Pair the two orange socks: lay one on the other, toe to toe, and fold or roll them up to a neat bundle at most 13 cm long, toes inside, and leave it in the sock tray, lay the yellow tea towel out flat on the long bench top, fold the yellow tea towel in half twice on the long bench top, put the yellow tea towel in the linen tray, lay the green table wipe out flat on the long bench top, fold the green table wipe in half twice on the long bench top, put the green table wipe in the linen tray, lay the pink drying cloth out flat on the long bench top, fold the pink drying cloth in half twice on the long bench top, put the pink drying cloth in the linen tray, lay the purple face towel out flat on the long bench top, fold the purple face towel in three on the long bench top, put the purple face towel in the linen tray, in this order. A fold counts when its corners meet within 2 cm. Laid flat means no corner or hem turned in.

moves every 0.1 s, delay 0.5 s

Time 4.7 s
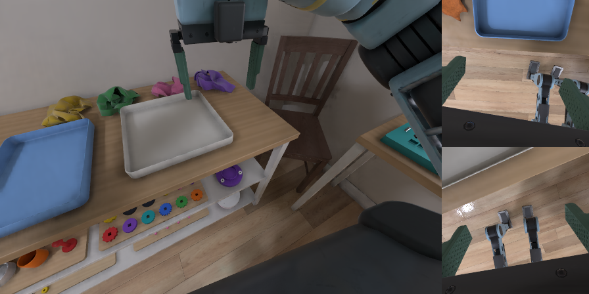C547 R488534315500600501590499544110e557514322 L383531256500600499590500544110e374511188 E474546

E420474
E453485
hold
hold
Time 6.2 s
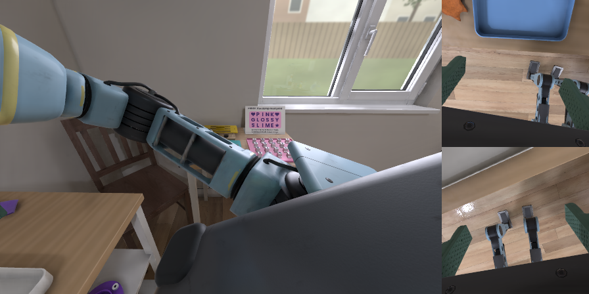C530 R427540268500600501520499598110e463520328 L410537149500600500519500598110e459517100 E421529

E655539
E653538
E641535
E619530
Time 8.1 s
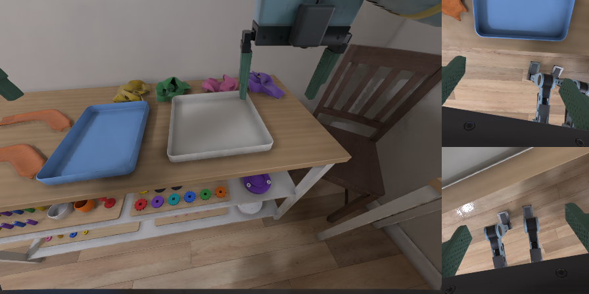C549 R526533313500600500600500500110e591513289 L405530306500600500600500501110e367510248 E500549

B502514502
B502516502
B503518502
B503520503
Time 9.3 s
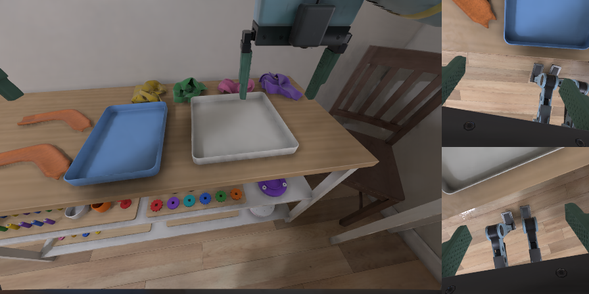C549 R526533313500600500600500500110e592513289 L405530306500600500600500501110e369510248 E500549

B505534505
B505536505
B505537505
B506538505
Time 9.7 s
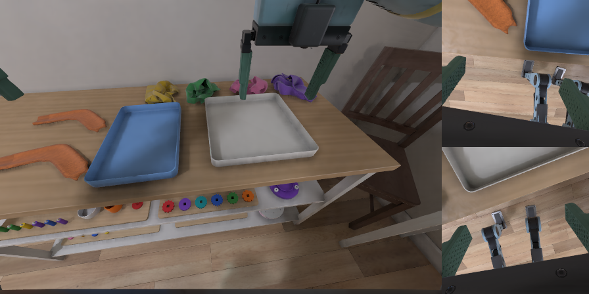C549 R526533313500600500600500500110e593513289 L405530306500600500600500501110e369510248 E500549

B506538506
B506539506
B506540506
B506540505
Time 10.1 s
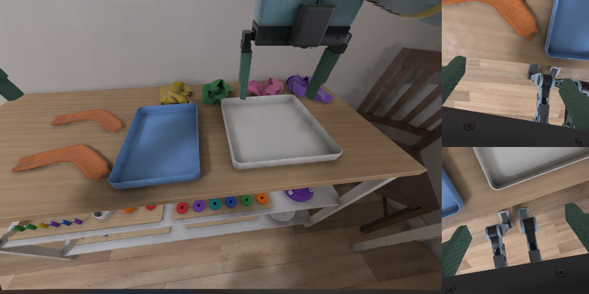C549 R526533313501600500600499500110e593513289 L405530306500600500600500501110e369510248 E500549

B506540505
B506540506
B506541506
B506541506
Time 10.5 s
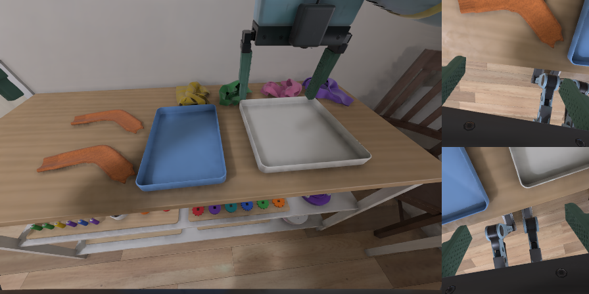C549 R526533313500600500600500500110e591513289 L405530306500600500600500501110e367510248 E500549

B506541505
B506540505
B506540506
B506539506
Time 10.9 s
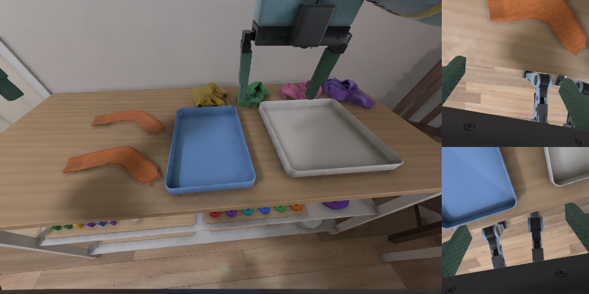C549 R526533313501600500600499500110e593513289 L405530306500600500600500501110e369510248 E500549

B506538505
B505538505
B505537505
B505536505
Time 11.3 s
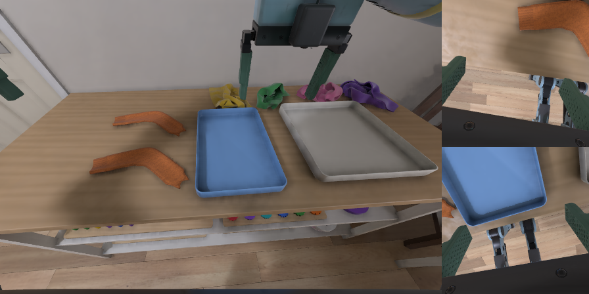C549 R526533313501600500600499500110e591513289 L405530306500600500600500501110e367510248 E500549

B505535505
B505534505
B505532505
B505530504
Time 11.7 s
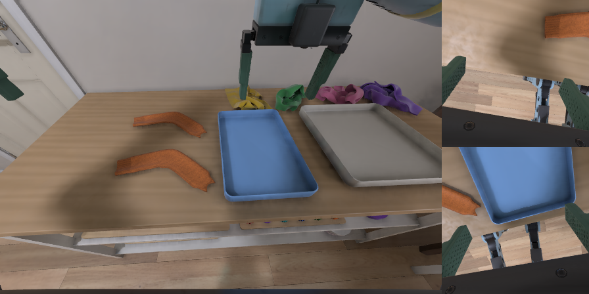C549 R526533313501600500600499500110e591513289 L405530306500600500600500501110e367510248 E500549

B505529504
B504528504
B504526504
B504524503
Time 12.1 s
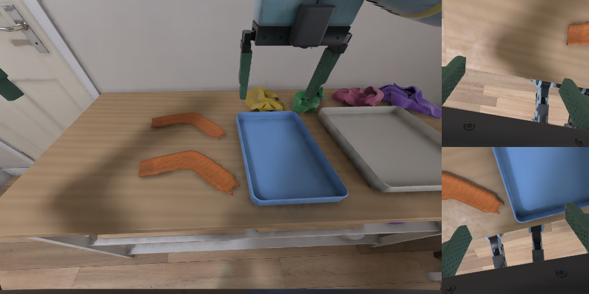C549 R526533313501600500600499500110e591513289 L405530306500600500600500501110e367510248 E500549

B503522503
B503521503
B503519503
B503517502
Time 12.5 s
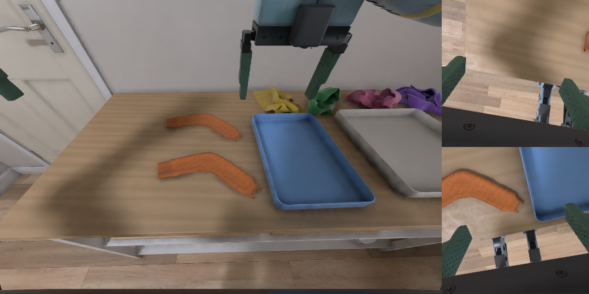C549 R526533313501600500600499500110e591513289 L405530306500600500600500501110e367510248 E500549

B502514502
B502512502
B501510501
B501508501
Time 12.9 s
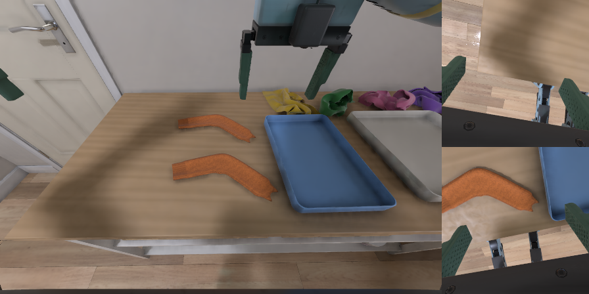C549 R526533313501600500600499500110e591513290 L405530306500600500600500501110e367510248 E500549

B501505501
B501503501
hold
hold
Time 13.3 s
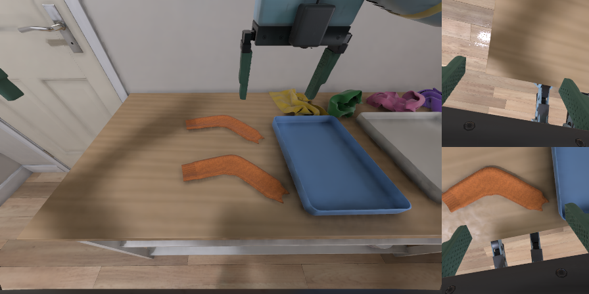C549 R526533313501600500600499500110e591513289 L405530306500600500600500501110e367510248 E500549

R500501500500500500496 L501501501500500500496
R501505504500502500500e503497498 L508506507e503503509
R502511508500505500493e505494496 L517512514500499500493
R503515512500508500500e506494496 L526517520500498500500
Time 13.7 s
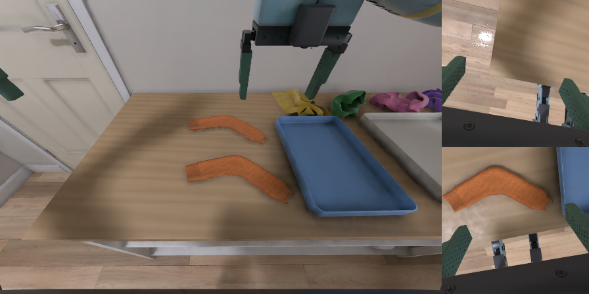C549 R526533313501600500600499500110e591513289 L405530306500600500600500501110e367510248 E500549

R504518515500509500493e506496496 L532519524500498500493
R504519516500509500500e504495496 L535521527
R504521516500510500493e503498498 L535523529500498500493
R503519516501510500500 L535521528
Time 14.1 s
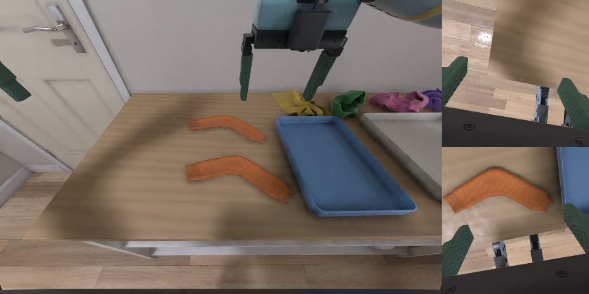C549 R526536315501600500600499495099e592512289 L410533310500600499600500502099e369510252 E500549

R504520515500509500493 L536521526501498500493
R504521515500509500500 L536523526
R504520516500510500493 L535523526500498499493
R503519515500510500500 L535523525500498499500
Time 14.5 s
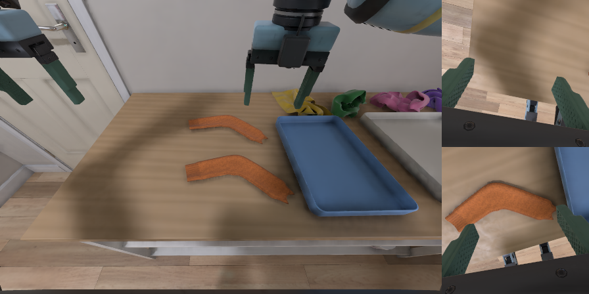C549 R527545322501600500598499481085e594511287 L425542322499600499600501504085e377509263 E500549

R503519515501509500493e499506502 L534522524501498500493
R503520515501509500500 L534522525
R504520515500510500493 L534522526501498500493e534506522
R504520515500509500500 L534522527
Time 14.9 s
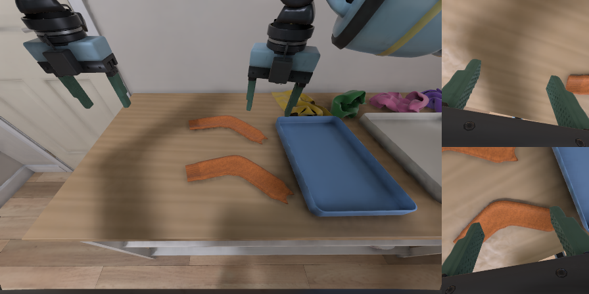C549 R529553328501600500595499468071e593515289 L438551331500600499600501507071e388510275 E500549

R504521515500509500493 L534523527500498500493
R503521515500510501500 L534523527
R504521515501510500493 L534522527501498499493
R504520515501509500500 L535521526
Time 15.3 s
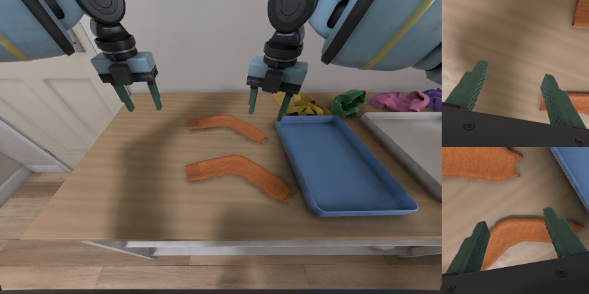C549 R530561334501600500589499455057e593518290 L453560342499600499600501510057e402513285 E500549

R503518514500509500497 L534520524501499500497e551513511
R502514511500507500500 L527516519500499500500
R501510507500504500500 L517510513501499500500
R500506503500502500500 L507506506
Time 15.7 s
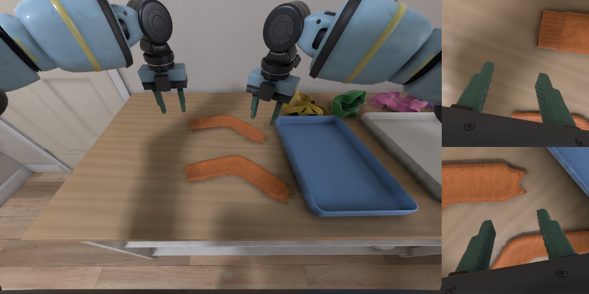C549 R532571342501600500581499441043e591523292 L470571355500600499599500513043e420519294 E500549

L502500503
L500499501
R500500500
R500501500 L500501500
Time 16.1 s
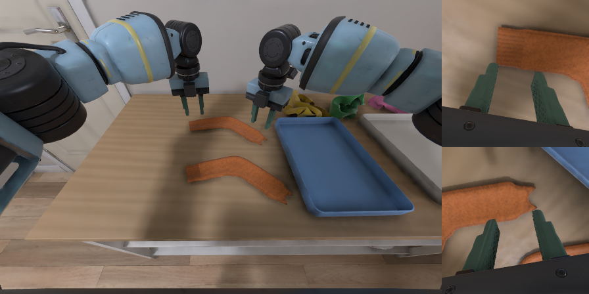C549 R533578346501600499576499435040e589527293 L480579362500600499599500514040e438526297 E500549

R499507501500501500500 L499506501500499500500
R499513501500502500503 L498513501500498500503
R498520502500502500500 L497520502
R498523502500502500496 L496523503500498500496
R498520502 L497519503
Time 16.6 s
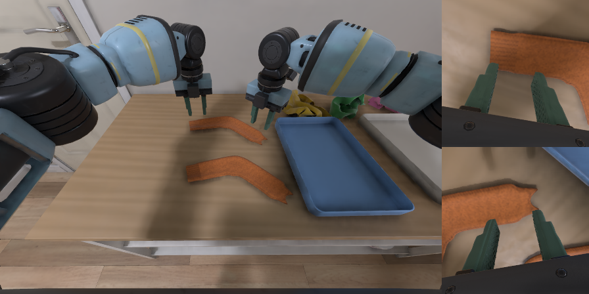C549 R533578347501600500575499434040e589527293 L480579363500600500599500514040e439526297 E500549

R499514501 L499514502500499500500
R499510500 L500509500
R499508500 L500508500
R499507500 L500507500
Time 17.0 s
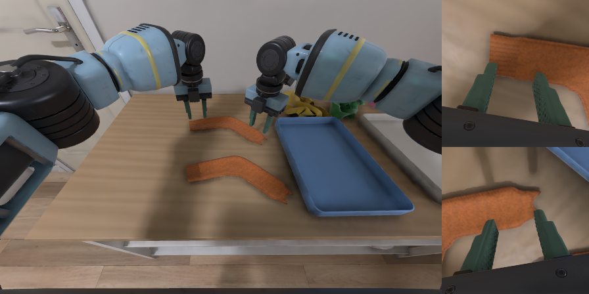C549 R532585347501600500574499432042e588531294 L480585364500600500599500516043e439531298 E500549

R500507500 L501507500
R501505500 L500504500
hold
R500501500500501500500
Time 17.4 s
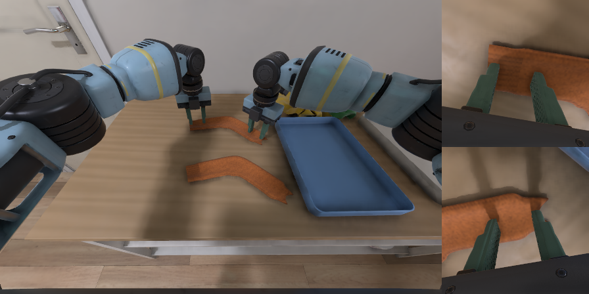C549 R532591348501600499573499432038e588534294 L479591364500600500598500517038e439533298 E500549

hold
L500501500
R501501500500500500495 L500501500500500500494
R500501501 L501501500
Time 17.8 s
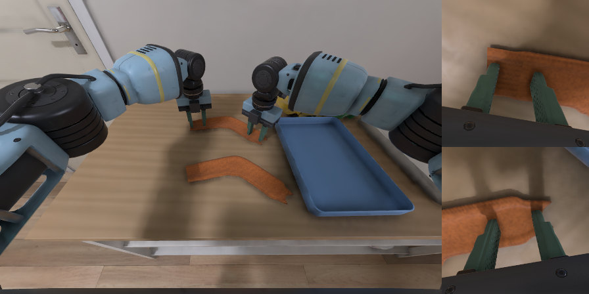C549 R532593348501600500573499432038e588535295 L479593364500600500598500517038e439534298 E500549

R498501502500500500494 L503501501500500500495
R497501502 L504502501
R498501502500500500495 L503501501500500500495
R498501502 L503501500
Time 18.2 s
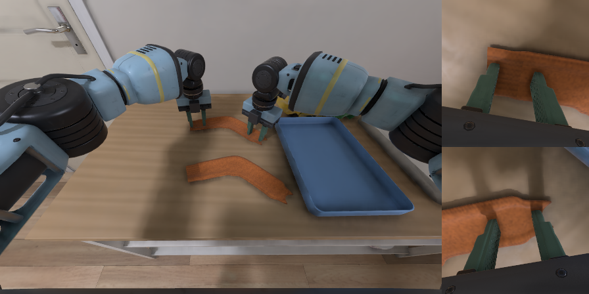C549 R532593348500600500573500431033e588535294 L479593364500600500598500517032e439534298 E500549

R497501502500500500494 L503502501500500500494
R497502502 L504502501
R498502503500500500495 L504501501500500500495
R498501503 L504501501
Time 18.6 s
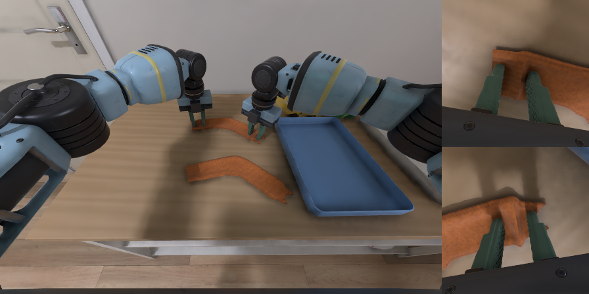C549 R531593348500600500573500431022e587535295 L480593365500600500598500517022e440535298 E500549

R498501502500500499497 L503501501500500500496
R497501502 L503501501
R497501502500500500495 L503501501500500499495
R498501502 L503501500
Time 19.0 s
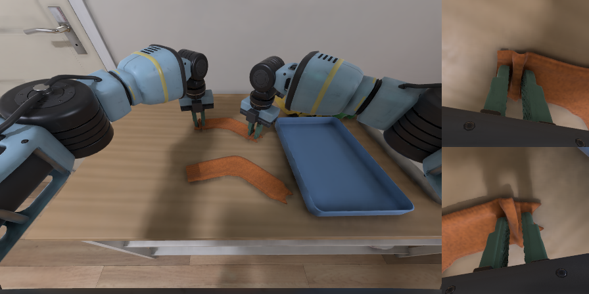C549 R530593349500600500573500431011e586535295 L481593365499600500598501518011e442535298 E500549

R499501502 L503501500
R499501502
hold
hold
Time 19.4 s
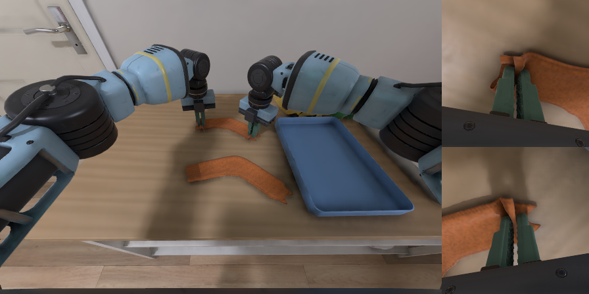C549 R529593350501600500573499431004e584535296 L483593365499600500598501517003e444535298 E500549

hold
hold
R500494500e500493500 L500494499
R501486499 L501486497
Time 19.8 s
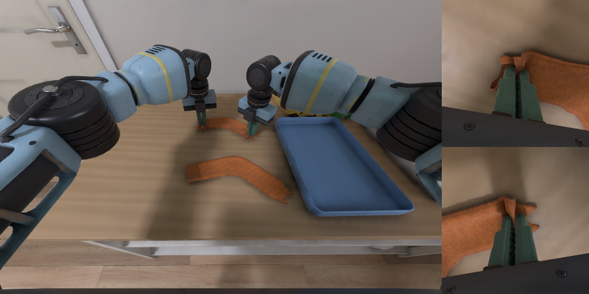C549 R528593351501600500572499431003e583535296 L484593365500600500598500518003e444535298 E500549

R502478496 L501478494e494484500
R503475492 L501475489
R504478486 L501478482
R503485479 L502485476499500500500
R503489474 L503490473
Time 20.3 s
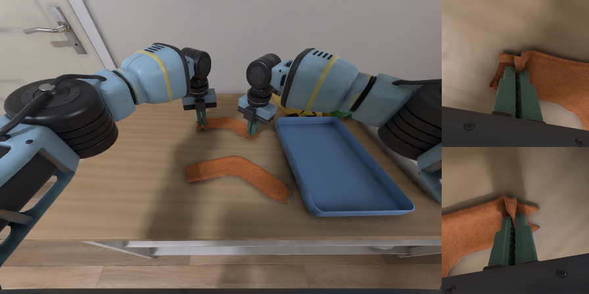C549 R528590350501600500572499431003e583533295 L484590364500600500598500518003e443533298 E500549

R503493472 L504493471e478489497
R503495471 L504494470
R503496471 L503495470
R504498471499499500500e517495492 L503497469
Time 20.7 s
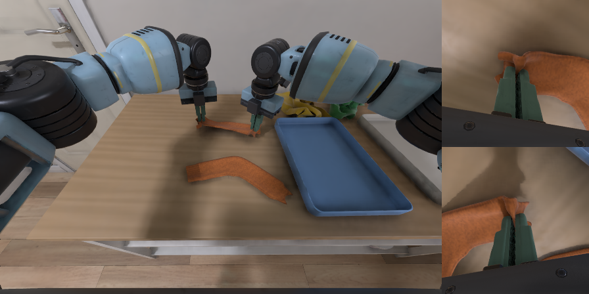C549 R530582345501600500572500431003e589529294 L484582357500600500598500518003e435527297 E500549

R504500471 L503500469499499500500e485493496
R504502471499498500500 L503503469499498500500
R504503471 L504504470500498500500
R505507470499498500500 L503508470500498500500
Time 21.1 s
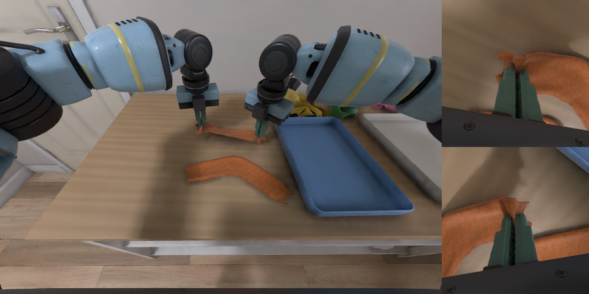C549 R531578332501600501572500431003e597527290 L486579344500600500598500518003e425523296 E500549

R504506472500498500500 L503506472500498500500
R503506478500498500500 L502505478
R502505486 L501504486
R501503493 L500503494499499500500
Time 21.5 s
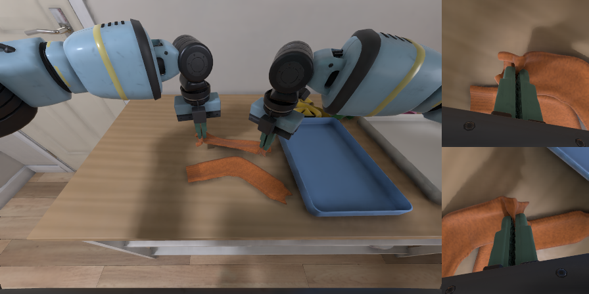C549 R533580320501600500574499433003e603527287 L487581331500600500598500520003e419521294 E500549

R500501498
hold
L500500500
R500500499 L500500499
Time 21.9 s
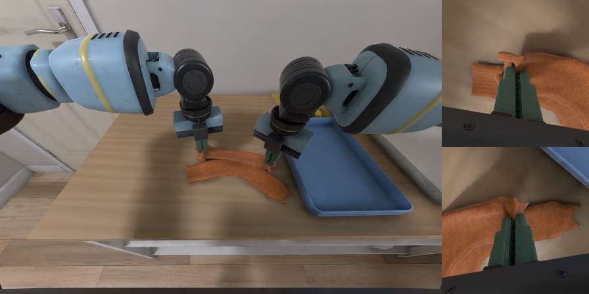C549 R534582310501600500576499435003e608528285 L488583322500600500598500521003e416521294 E500549

R500501496 L500501495e498496498
R500502492 L500502491
R500503488 L501503487
R500505486 L501505485
R501509486 L501509485
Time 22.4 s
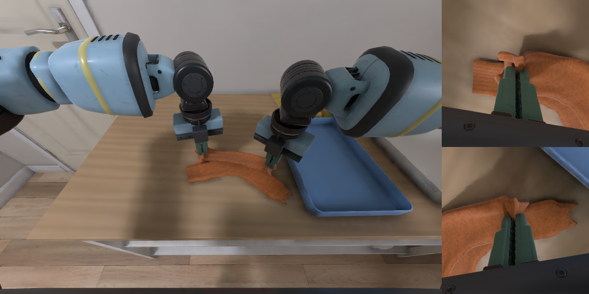C549 R534583309501600500576499435003e608528285 L488583321500600499597501522003e416522294 E500549

R501511488e503502498 L502512488
R500514490 L502515491
R500515493 L501515492
R500513495 L500512495
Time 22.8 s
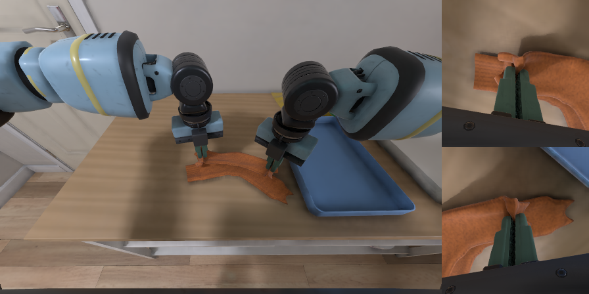C549 R534583305501600500576499435003e609528284 L488583316500600499597500522003e415520293 E500549

R500509498 L500507498
L500504499
hold
R500500500
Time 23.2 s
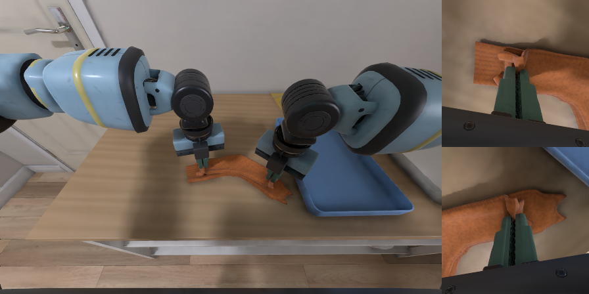C549 R534589300501600500576499435003e610531284 L489590312500600499597501522003e415523293 E500549

hold
hold
R501500498500500500514 L499500500500500500514
R503500497500500500512 L497500500500500500512
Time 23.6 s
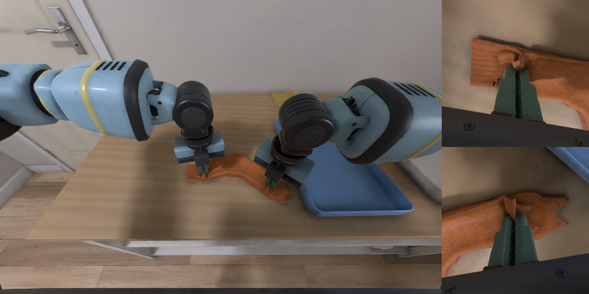C549 R534592300501600500576499435003e610532284 L489592311500600499597501522003e415524294 E500549

R504500497 L496500499
R504500497500500500507 L495500499500500500506
R503501497 L495500499
R503500497500500500513 L496500499500500500508
R504500497 L496500499
R504500497500500500508 L496500499500500500507
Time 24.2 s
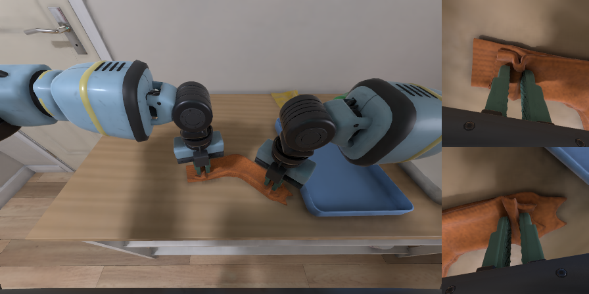C549 R535592299501600500576499435015e612532283 L488592311500600499597500522015e414524293 E500549

R503500498 L495500499
R503500498 L496500499
L497500500
R501499499 L499499500
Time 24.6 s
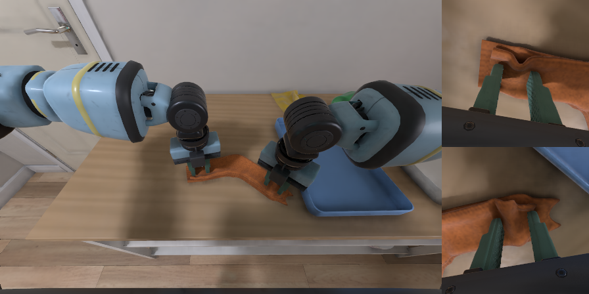C549 R537592297501600500576499435030e613532282 L486592310500600499597500522031e412524293 E500549

R500493500 L500493500
R499485500 L499486500
R499479500 L498479501
R500476500e500485498 L497474501e497484495
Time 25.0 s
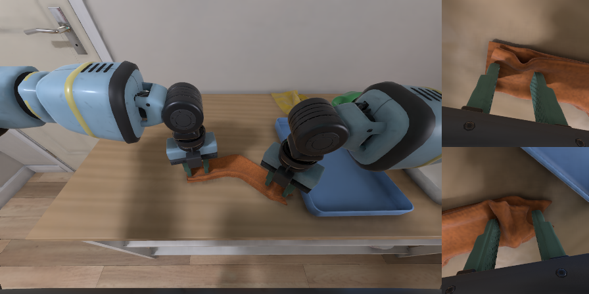C549 R538592296501600500576499435038e614533281 L484592310500600499597500522038e410524292 E500549

R500474500 L494474503
R500474500 L490476505
R500476500 L487478508
R500479500 L486479510
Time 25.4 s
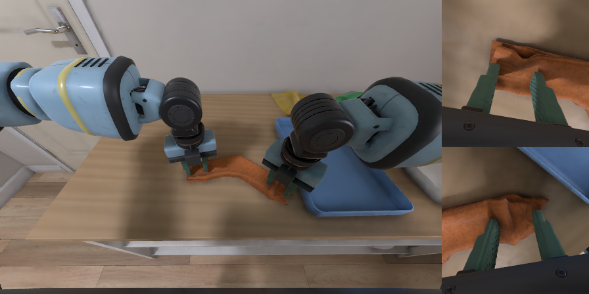C549 R538587296501600500576499435038e614530281 L484588310500600499597500522038e409522291 E500549

R500485500 L489485508
R500490500 L492490506
L496495503
hold
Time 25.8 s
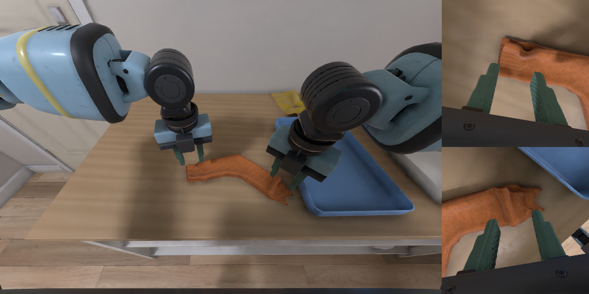C549 R538576296501600500576499435038e614524280 L481577311500600499597500522038e406516289 E500549

hold
R500505500 L495499500
R500509500500499501504 L490498499
R500513499501499501500 L485497499500501500500
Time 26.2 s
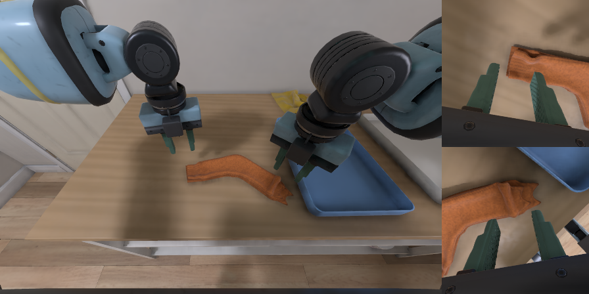C549 R538570296501600500576499435038e614521279 L476571315500600499597500522038e404515287 E500549

R500516498 L482497498500501500507
R499518498501499501500 L480497497e483498490
R499519498501499501508 L480498497
R500519498501499501500 L481498497
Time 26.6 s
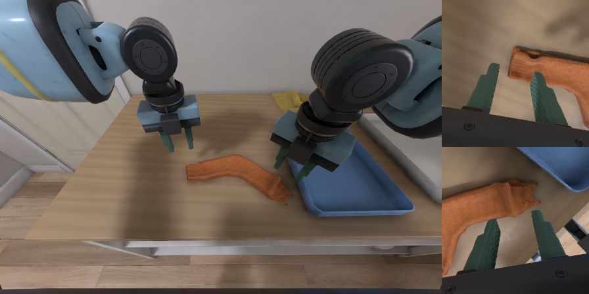C549 R538572296500600500576500435039e614523279 L474570314500600499597500522038e402515286 E500549

R501519499501499501500 L480499496
R500518500 L480498495
R500518499500500501500e501506500 L481499493
R500516500 L482500491e484500487
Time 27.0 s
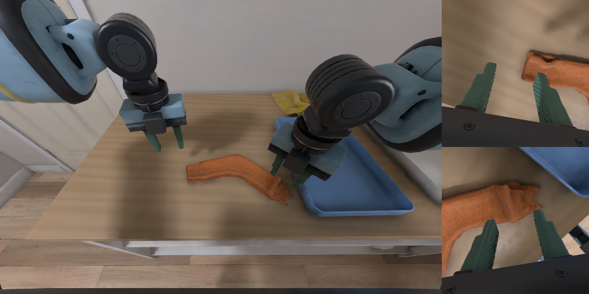C549 R538580296499600502577502436050e615527280 L466570314500600500598500521045e395515282 E500549

R500515500 L483500489
R499511500 L487499491
R500509500 L492502493
L497501496
